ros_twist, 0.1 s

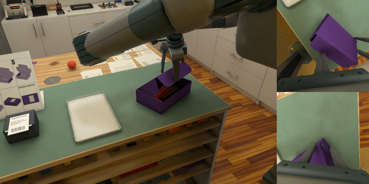R 637 -88 91, -3 17 -99, -52 -85 -13, 65. L 448 29 172, 3 -15 -99, 85 -51 11, 0. Base. Camera -184 626 662, 71 -44 -55, -54 -84 -3

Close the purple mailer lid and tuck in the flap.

right_twist: {linear: {x: -0.001, y: -0.001, z: -0.008}, angular: {x: 0.00, y: 0.00, z: 0.00}}
right_gripper: {position: 0.064}
left_twist: {linear: {x: 0.035, y: 0.010, z: -0.097}, angular: {x: 0.00, y: 0.00, z: 0.00}}
left_gripper: {position: 0.000}
cmd_vel: {linear: {x: 0.000, y: 0.000}, angular: {z: 0.00}}
